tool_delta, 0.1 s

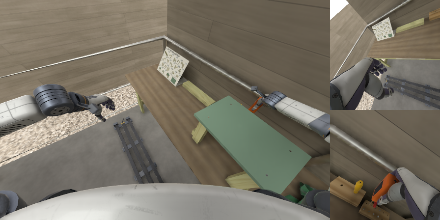R 609 560 478, 5 98 21, 79 -17 59, 38, tips 11 12 127, 20 65 127, -1 65 132, -10 41 57, -22 41 52. L -274 428 314, 0 100 0, -27 0 -96, 54, tips 15 -13 125, 21 -81 126, 4 -82 125, -13 -81 122, -27 -84 109. Base. Head 0 52. Camera 843, 0 79 62, 100 0 0

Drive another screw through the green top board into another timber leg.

R496491526500500501485t502525499i500483496m503485495r499500500l500500500 L500500500500500500499t501500500i501501500r500500500l500500500 B500500500 E499500
